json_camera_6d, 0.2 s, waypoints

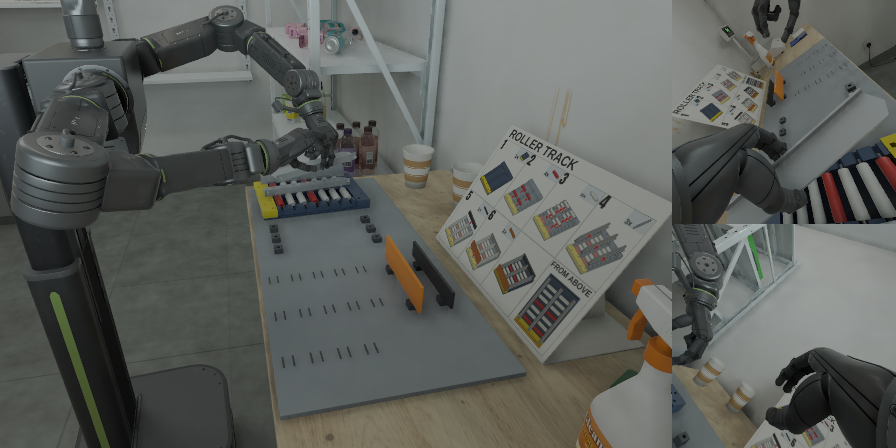R -37 -130 935, 61 35 71, 51 -86 -1, 26, tips 13 20 104, 20 59 105, 5 59 105, -8 34 55, -18 33 50. L -43 -158 1184, -3 87 48, -60 -40 69, 39, tips 14 -12 105, 19 -64 105, 5 -64 105, -8 -35 47, -18 -35 42. Base. Camera 541, 0 -89 -46
{"right": {"position": [-0.037, -0.130, 0.935], "rotation": [-0.612, -0.368, 0.700, 0.507, -0.862, -0.010], "gripper": 0.026, "thumb": [0.013, 0.020, 0.104], "index": [0.020, 0.059, 0.105], "middle": [0.005, 0.059, 0.105], "ring": [-0.008, 0.034, 0.055], "little": [-0.018, 0.033, 0.050]}, "left": {"position": [-0.043, -0.158, 1.184], "rotation": [-0.801, 0.271, -0.533, -0.598, -0.403, 0.693], "gripper": 0.039, "thumb": [0.014, -0.012, 0.105], "index": [0.019, -0.064, 0.105], "middle": [0.005, -0.064, 0.105], "ring": [-0.008, -0.035, 0.047], "little": [-0.018, -0.035, 0.042]}, "base": [0.000, 0.000, 0.000]}

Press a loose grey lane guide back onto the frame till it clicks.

{"right": {"position": [-0.037, -0.130, 0.935], "rotation": [-0.612, -0.367, 0.701, 0.507, -0.862, -0.009], "gripper": 0.027, "thumb": [0.013, 0.019, 0.105], "index": [0.020, 0.058, 0.105], "middle": [0.005, 0.059, 0.106], "ring": [-0.008, 0.034, 0.055], "little": [-0.018, 0.033, 0.049]}, "left": {"position": [-0.044, -0.166, 1.183], "rotation": [-0.652, 0.343, -0.676, -0.753, -0.389, 0.530], "gripper": 0.025, "thumb": [0.015, -0.028, 0.103], "index": [0.019, -0.056, 0.104], "middle": [0.005, -0.056, 0.103], "ring": [-0.008, -0.035, 0.048], "little": [-0.018, -0.035, 0.042]}, "base": [0.000, 0.000, 0.000]}
